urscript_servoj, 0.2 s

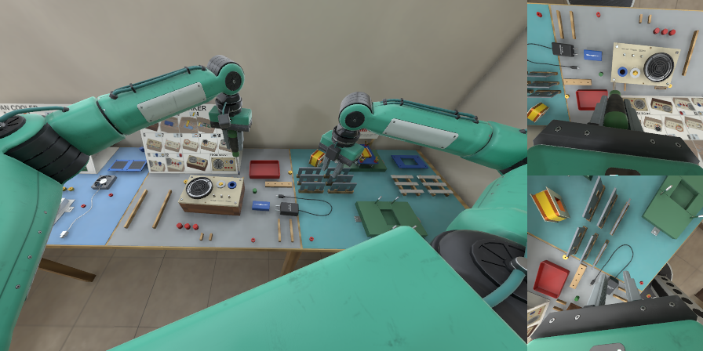R joints 78 79 -74 128 90 -94 -60, 424 -373 188, 0 0 -100, -94 -34 0, 30. L joints 94 3 -85 79 93 -97 -134, 582 -95 249, 0 2 -100, 49 87 2, 29. Torso joints 629. Base. Head -20 49. Camera 129 -29 615, 62 -23 -75, -34 -94 0
servoj([1.3556, 1.3757, -1.2991, 2.2425, 1.5779, -1.6436, -1.0555]) # right
rq_move(186) # right
servoj([1.6446, 0.0604, -1.4770, 1.3784, 1.6186, -1.6981, -2.3341]) # left
rq_move(188) # left
set_torso([0.629])
set_base([0.000, 0.000, 0.0000])
set_head([-0.3506, 0.8493])

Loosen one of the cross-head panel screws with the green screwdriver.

servoj([1.3564, 1.3761, -1.2984, 2.2429, 1.5789, -1.6446, -1.0555]) # right
servoj([1.6374, 0.0685, -1.5000, 1.3902, 1.6157, -1.6653, -2.3524]) # left
rq_move(255) # left
set_base([0.000, 0.000, -0.0001])
set_head([-0.3522, 0.8493])
